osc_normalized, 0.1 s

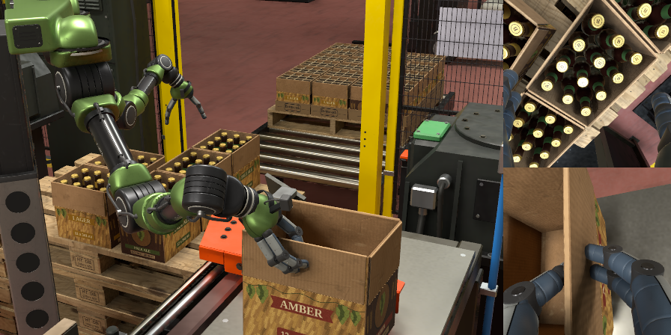R 390 -860 1202, 53 -36 -77, -70 -70 -15, 0, tips 0 -11 145, 12 5 146, -12 8 146. L 520 674 995, 7 5 -100, 98 -18 6, 126, tips 0 75 145, 12 -74 147, -12 -74 147. Camera -36 -1910 1862, 28 88 -38, 95 -31 -2

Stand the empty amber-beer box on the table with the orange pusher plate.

[-0.056, -0.014, -0.039, 0.000, 0.000, 0.000, 1.00, 0.000, 0.000, 0.000, 0.000, 0.000, 0.000, 0.000, 0.000, 0.000, -0.002, -0.001, 0.002, 0.000, 0.000, 0.000, -1.00, 0.000, 0.000, 0.000, 0.000, 0.000, 0.000, 0.000, 0.000, 0.000]
